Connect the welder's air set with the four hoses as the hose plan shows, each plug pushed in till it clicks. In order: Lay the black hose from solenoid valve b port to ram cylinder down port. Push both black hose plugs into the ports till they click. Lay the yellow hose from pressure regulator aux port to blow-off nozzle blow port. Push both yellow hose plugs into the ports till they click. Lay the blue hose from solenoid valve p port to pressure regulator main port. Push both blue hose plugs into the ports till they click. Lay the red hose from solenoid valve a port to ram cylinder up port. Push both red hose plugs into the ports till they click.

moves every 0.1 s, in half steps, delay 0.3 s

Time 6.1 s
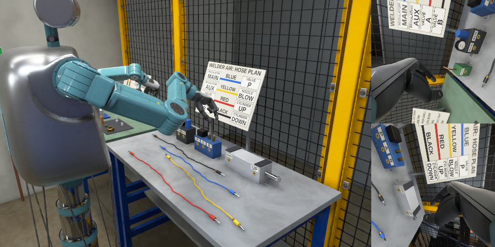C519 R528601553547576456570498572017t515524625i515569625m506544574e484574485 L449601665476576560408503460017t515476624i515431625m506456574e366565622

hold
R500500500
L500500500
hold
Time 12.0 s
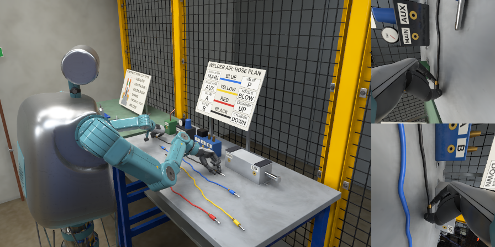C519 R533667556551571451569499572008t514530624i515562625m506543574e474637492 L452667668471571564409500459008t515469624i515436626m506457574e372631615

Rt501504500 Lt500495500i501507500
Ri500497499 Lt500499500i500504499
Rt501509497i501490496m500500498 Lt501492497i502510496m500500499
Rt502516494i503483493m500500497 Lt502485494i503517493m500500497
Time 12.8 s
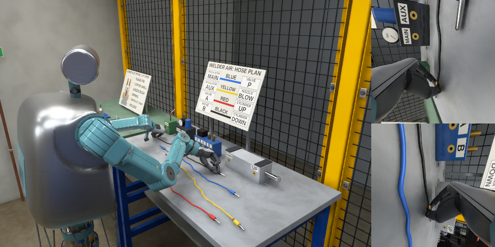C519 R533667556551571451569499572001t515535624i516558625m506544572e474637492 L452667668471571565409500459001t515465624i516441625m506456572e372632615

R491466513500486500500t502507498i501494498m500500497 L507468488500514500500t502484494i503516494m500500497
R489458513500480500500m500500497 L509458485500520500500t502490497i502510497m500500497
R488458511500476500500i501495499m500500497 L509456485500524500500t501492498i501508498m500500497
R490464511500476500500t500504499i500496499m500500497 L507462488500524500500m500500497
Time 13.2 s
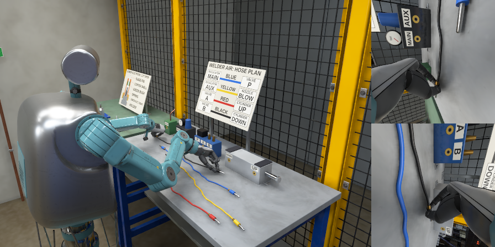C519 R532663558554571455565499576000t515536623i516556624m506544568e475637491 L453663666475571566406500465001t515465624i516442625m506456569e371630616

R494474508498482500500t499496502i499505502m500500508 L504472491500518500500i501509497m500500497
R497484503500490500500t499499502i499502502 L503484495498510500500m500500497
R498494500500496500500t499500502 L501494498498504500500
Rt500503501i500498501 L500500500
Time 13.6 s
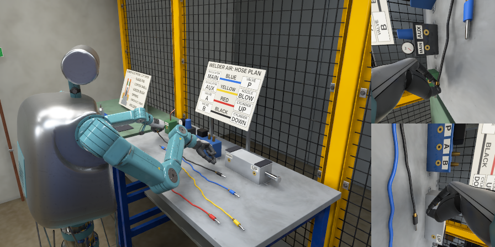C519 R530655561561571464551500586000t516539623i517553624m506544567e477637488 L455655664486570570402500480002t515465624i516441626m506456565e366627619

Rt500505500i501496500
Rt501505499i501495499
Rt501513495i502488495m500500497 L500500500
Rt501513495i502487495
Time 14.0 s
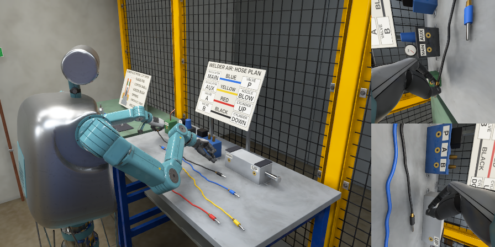C519 R530655561561571465550500587000t515540625i516554626m506544574e478637488 L455655664487571569402500482002t515466624i516442625m507456563e366626619

R501500498500502500500t500504499i500496499m500500497
R503500495500504500500i501497499m500500497
R505500488500506500500t500498500i500501500m500500499
R506500484500510500500t500490500i499510501m500500502 Lt502490497m500499499
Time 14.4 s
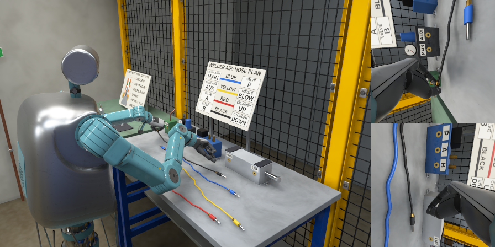C519 R530654561561571465550500586000t515542624i516552625m506544572e478637488 L455655664487571569402500482002t515466624i516442625m507456563e366626619

R509500479500514500500t500483500i498516500m500500504
R511500477500516500500t500484500i499515500
R511500477500514500500
R509500479500512500500t500496500
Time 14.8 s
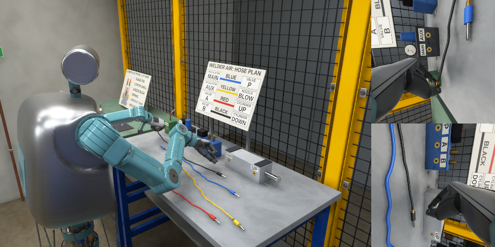C519 R531654557558571460557500582009t515530625i515563626m506544573e478637487 L455655664487571569402500482002t515465624i516442625m507455562e366626619

R507500486500510500500
R506500490
hold
hold
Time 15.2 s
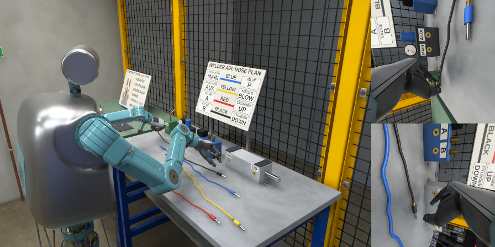C519 R533655553554571455564500577018t515524625i516570626m506544574e478637487 L455655664487571569402500482002t515465624i516442625m507455562e366626619

R500500500500502500500t500501500
hold
R500502502t500503500i499498500
R500510500t501506499i500495499
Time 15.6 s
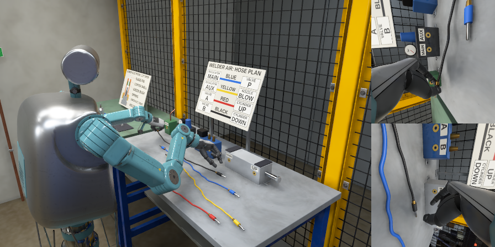C519 R533654552554571455565500576018t515524625i515570626m506544574e478637487 L455655664487571569402500482002t515465624i516442626m507455562e366626619

R500522500t500502500i499498500
R502536500498498500500
R502546500i500501500
R502544500
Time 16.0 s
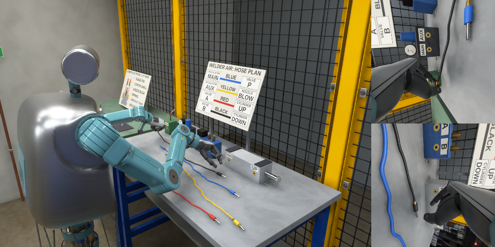C519 R533657552554571454565500576013t515528624i515567625m506544574e477638487 L455655664487571569402500482002t515465624i516442626m507455562e366626619

R500534500
R500522500
R500516500
hold
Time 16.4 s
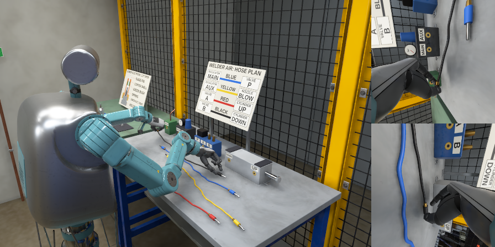C519 R534665552554571454564500577014t515527625i515567625m506544574e476639486 L455655664487571569402500482002t515465624i516442626m507455562e366626619

R500504500500500500500
Rt501503500i500499500
Rt501506500i500496500
hold
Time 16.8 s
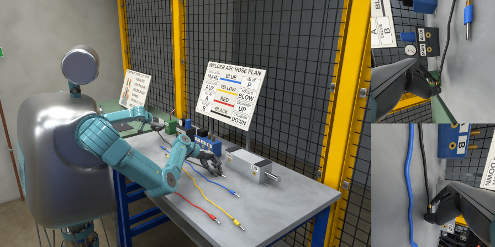C519 R534667552554570454564500576014t514527625i515567625m506544574e475640486 L455655664487571569402500482002t515465624i516442626m507455562e366626619

Rt501506500i500495500
Rt501506500i501494500
Rt501506500i501494500
Rt501506500i501493500
Rt501506499i501492499
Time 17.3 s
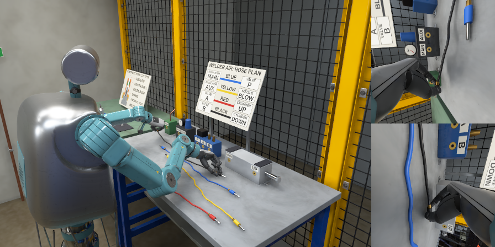C519 R534667552554570454564500577007t514532625i515564626m506544574e475640486 L455655664487571569402500482002t515465624i516442626m507455562e366626619

R500504498t501507497i501491497
Rt502514495i503485494m500500497
Rt503520492i504479491
R498498500498498500500t502520492m500500497
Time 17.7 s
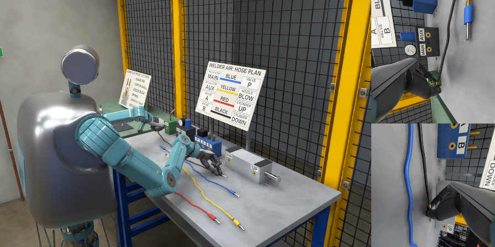C519 R534667552555570455564500577002t515536625i515561627m506544574e475640486 L455655664487571569402500482002t515465624i516442626m507455562e366626619

R495490503498494500500m500500497
R492476508500490500500t502517494i502483494m500500497
R488464511500484500500t501511496i501488496m500500497
R486458512500478500500t501509497i501491497m500500497
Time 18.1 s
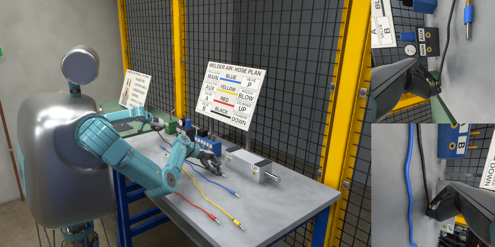C519 R533667553555570455563500577000t515537624i516560625m506544571e475640486 L455655664487571569402500482002t515465624i516442626m507455562e366626619

R486458512500474502500m500500497
R492466508500478502500t502510497m500500497
R495476505500486500500m500500497
R497488503500492500500
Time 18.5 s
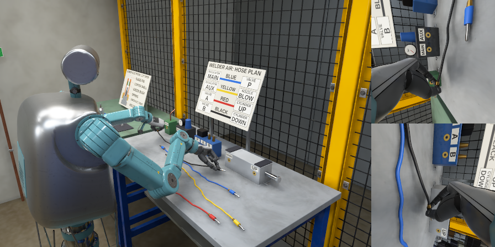C519 R531659555560570463552500585001t514536624i516560625m506544567e477639483 L455655664487571569402500482002t515465624i516442626m507455562e366626619

hold
R500500500500500500500
hold
hold
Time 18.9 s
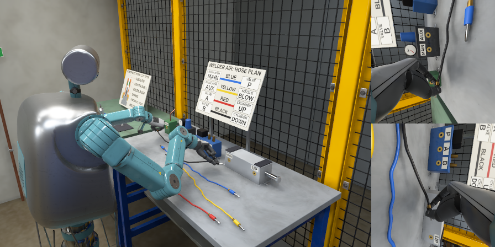C519 R530655556564571469544500590001t515536624i516560625m507545564e479639481 L455655664487571569402500482002t515465624i516442626m507455562e366626619

R500498500500498500500 L506498492500504500500
R500494500500494500500 L512494481500508500500i501507498
R501488498500486500500 L522488466500514500500
R501482496500480500500e520494474 L531482451500520500500
R501478496500476500500 L542478436500526500500
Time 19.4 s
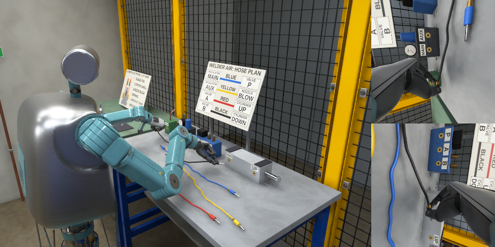C519 R530654556564570469543500590001t515536624i516560625m507544564e479639481 L456654663488571569401500484002t515465624i516441626m507455562e366626619

R499476496500472500500 L548478428500530500500
R501480496500470500500 L551482423500532500500
R500486494500470500500 L552488421500534500500
R500492494500470500500m500501499 L554492418500536500500
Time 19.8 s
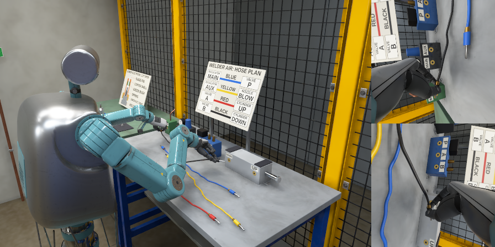C519 R530650556568570479528501596001t515536624i516560625m507544564e483638475 L464650651500571571400500500002t515465624i516441626m507455562e369626619

R502496493500468502500t501511496 L554496418500536500500
R503498495500466502500t501510497 L556498418498536499500
R503500495500466500500t502511496 L555500416498536499500
R503502495500468500500t502510497 L555500416500536500500
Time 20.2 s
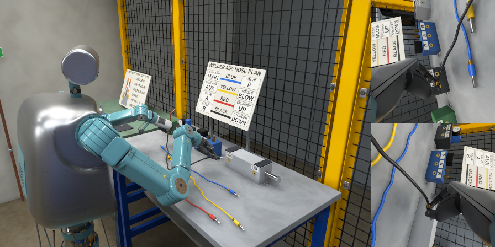C519 R530648556571570495506501600002t515536624i516560625m507545563e487636466 L476648634518571569403499525002t515465624i516441626m507455562e376627618

R502500493500468502500 L555500416500536500500
R502500493500466502500t502511496 L556500418500536500500
R503502495500466500500 L556500418500536500500
R503502495500468500500t502513496i502489497 L556500418500536500500
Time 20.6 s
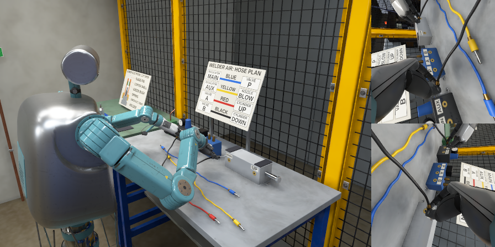C519 R531648555570571513481501598002t515536624i516560625m507545563e491632458 L488648616535571561413500550002t515465624i516441626m507455562e385628615

R503500495500468500500t501510497i501492497 L556502420498536499500
R505506497500472502500 L551506431498532499500
R508514500500476502500 L544514446500526500500t502488496i502510497
R511524503500484500500i501491498 L535524466500518500500t502490497i501508498
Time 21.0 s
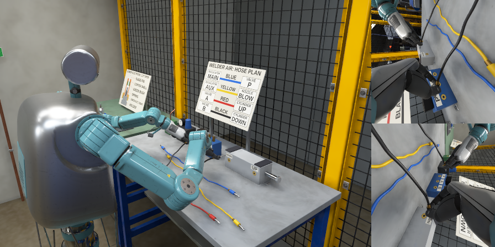C519 R531648555565570529458501591002t515536624i516560626m507545563e495627452 L501648597550571550430499571002t515465624i516441626m507455562e396626611

R512532505500490500500 L527532485500510500500
R510534508 L518534499t502491497
R510532508 L512532505
R508524506 L507524504
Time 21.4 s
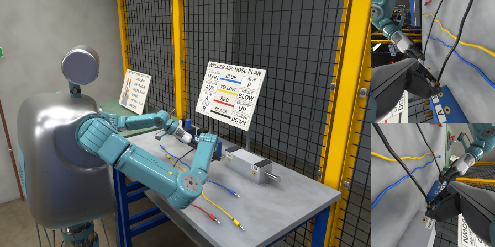C519 R533652555559571539445500583002t515536624i516560625m507545563e496626452 L510652587558571541443500582002t515465624i516441626m507455562e403625608

R505516505 L505516505i501509497
R502508501
hold
L500500500
